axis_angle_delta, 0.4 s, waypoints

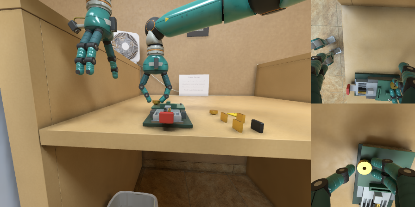R 617 -172 917, 0 0 -100, -26 -97 0, 28, tips 0 -23 146, 12 22 146, -12 22 146. L 561 -4 1001, 0 0 -100, 90 -43 0, 126, tips 0 75 145, 12 -74 147, -12 -74 147. Head -18 8. Camera 183 -29 963, 94 -31 -14, -31 -95 0

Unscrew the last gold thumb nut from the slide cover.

right position: 0.2 -0.1 0.0; rotation: 0.00 0.00 -1.00 48.4; gripper: 2.8; thumb: 0.0 0.0 0.0; index: 0.0 -0.1 0.0; middle: 0.0 0.0 0.0
left position: 0.0 0.0 0.1
